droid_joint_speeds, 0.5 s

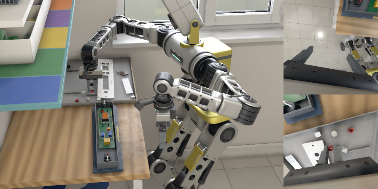R joints 91 62 -97 108 88 -84 -26, 421 -285 48, 0 0 -100, 95 -32 0, 16. L joints 112 80 -91 111 -79 108 -172, 358 380 199, 0 0 -100, -42 -91 0, 110. Torso joints 357. Base. Camera 894 1469 1075, -33 -80 -51, -92 39 -1

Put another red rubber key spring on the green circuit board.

[0.17, -0.38, 0.08, -0.02, 0.17, -0.16, 0.35, 1.00, 0.00, 0.00, 0.00, 0.00, 0.00, 0.01, 0.00, 0.00, -0.002, 0.000, 0.000, 0.000]
